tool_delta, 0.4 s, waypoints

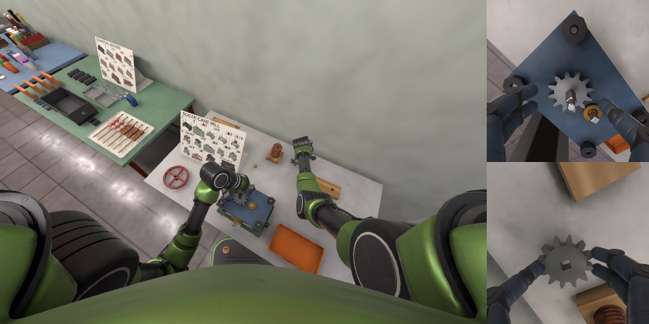R 343 894 533, 0 100 0, -75 0 -66, 56, tips 0 -37 145, 12 36 146, -12 36 146. L -20 695 236, 0 100 -2, 97 0 24, 74, tips 0 47 145, 12 -45 146, -12 -45 146. Base. Head 0 60. Camera 954, 0 87 50, 100 0 0

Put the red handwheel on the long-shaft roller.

R500500499500500500485t500517496i500485497m500484497 L548442479500500500499t500499500i500499500m500499500 B500500500 E500500
